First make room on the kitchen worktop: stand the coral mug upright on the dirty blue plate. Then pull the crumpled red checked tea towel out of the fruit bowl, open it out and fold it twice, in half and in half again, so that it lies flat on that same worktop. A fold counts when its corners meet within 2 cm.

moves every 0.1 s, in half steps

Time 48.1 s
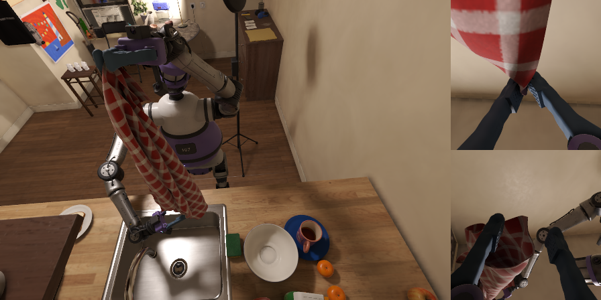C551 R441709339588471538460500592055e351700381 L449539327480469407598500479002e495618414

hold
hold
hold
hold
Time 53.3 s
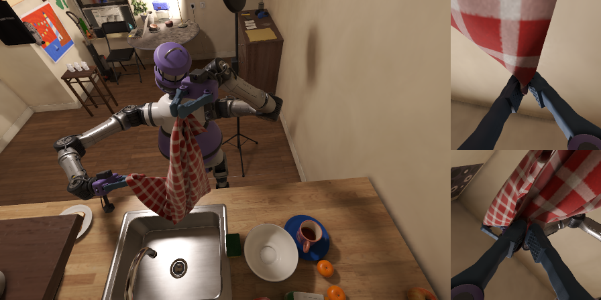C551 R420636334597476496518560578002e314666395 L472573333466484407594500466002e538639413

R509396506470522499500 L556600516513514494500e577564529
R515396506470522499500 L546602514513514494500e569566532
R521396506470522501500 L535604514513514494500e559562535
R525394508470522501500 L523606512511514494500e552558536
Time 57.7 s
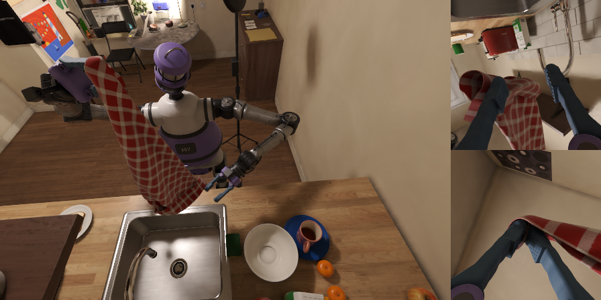C551 R437548341585459466538591486001e347622404 L474697348425524438564500423050e570686441

L550508546504512495500
L552508547505512493500
R500500500 L546506542505512493500
L534504533504510495500
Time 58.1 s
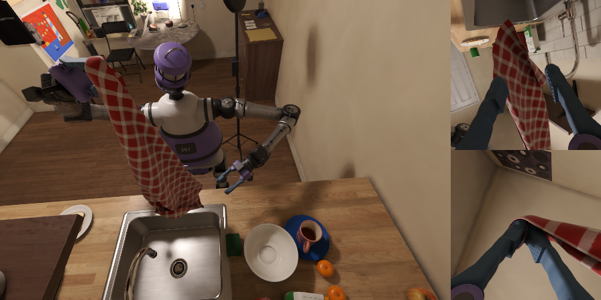C551 R438548341585459466538591486001e347622404 L485698358421529445557500418050e573685455

L522502520
hold
hold
hold
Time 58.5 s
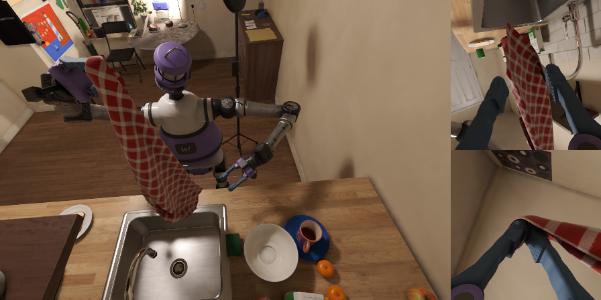C551 R437548341585459466538591486001e347622404 L487698361421530447555501417050e574684458

hold
hold
hold
hold
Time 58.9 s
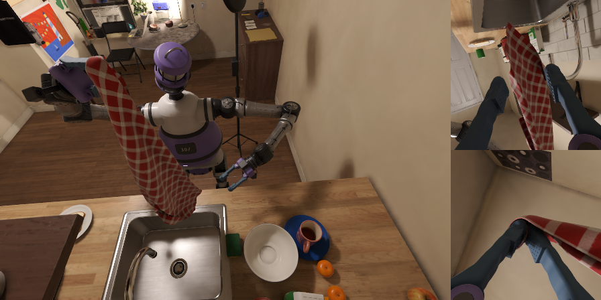C551 R438548341585459466538591486001e347622404 L487699361421531447555501417050e574684458

hold
hold
hold
hold
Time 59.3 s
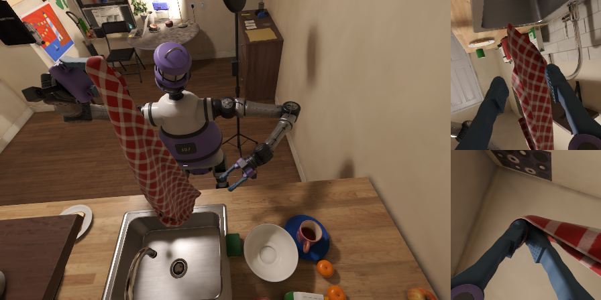C551 R438548341585459466538591486001e347622404 L487699361421530447555501417050e574684458

hold
hold
hold
hold
hold
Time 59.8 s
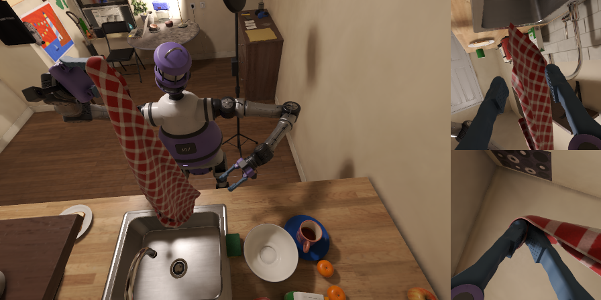C551 R438548341585459466538591486001e347622404 L487699361421530447555501417050e574684458

hold
hold
hold
hold
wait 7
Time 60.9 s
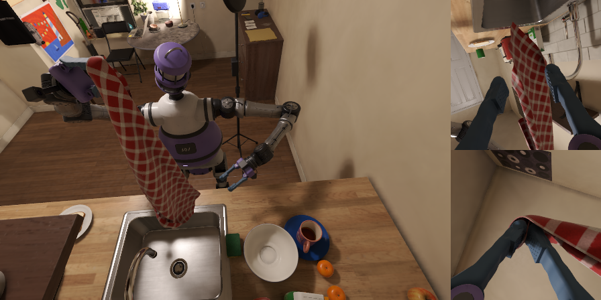C551 R438548341585459466538591486001e347622404 L487699361421530447555501417050e574684458

hold
hold
hold
hold
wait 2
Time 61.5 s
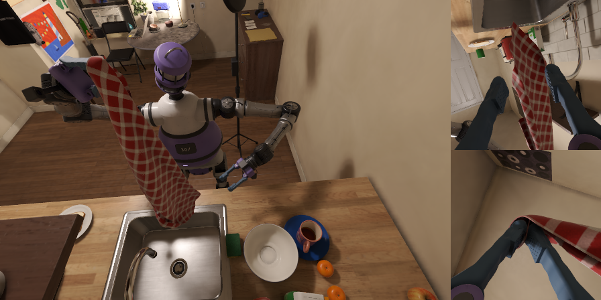C551 R438548341585459466538591486001e347622404 L487699361421530447555501417050e574684458

hold
hold
hold
hold
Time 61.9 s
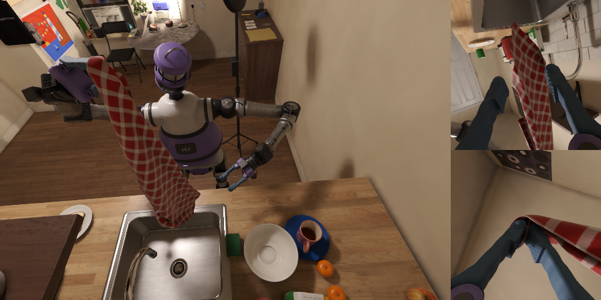C551 R438548341585459466538591486001e347622404 L487699361421530447555501417050e574684458

hold
hold
hold
hold
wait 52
